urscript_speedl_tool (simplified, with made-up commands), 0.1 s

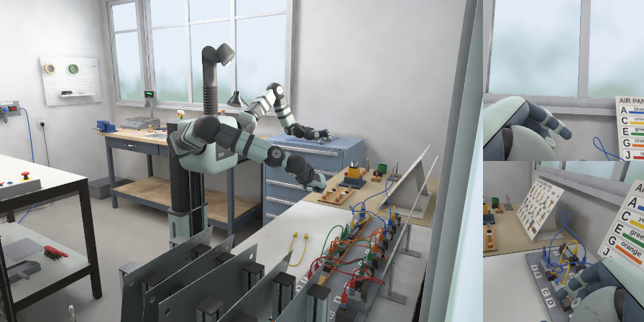R 247 398 1132, -7 77 64, 99 -1 12, 17, tips 13 19 105, 13 60 105, 5 37 63, -8 33 56. L 402 313 1587, 7 41 -91, -88 45 13, 16, tips 13 -19 104, 13 -59 105, 6 -37 62, -8 -34 55. Base. Camera 632, 0 25 97, 100 1 0

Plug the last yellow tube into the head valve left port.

right: speedl(in_tool([0.003, 0.005, 0.003, 0.01, -0.02, 0.01]), a=5)
right: rq_move(201)
right: set_thumb([0.000, 0.000, 0.000])
right: set_index([0.000, 0.000, 0.000])
right: set_middle([0.000, 0.000, 0.000])
right: set_ring([0.000, 0.000, 0.000])
left: speedl(in_tool([-0.007, -0.002, -0.003, 0.00, 0.00, 0.00]), a=5)
left: rq_move(202)
left: set_thumb([0.000, 0.000, 0.000])
left: set_index([0.000, 0.000, 0.000])
left: set_middle([0.000, 0.000, 0.000])
left: set_ring([0.000, 0.000, 0.000])
set_base([-0.003, 0.260, -0.43])
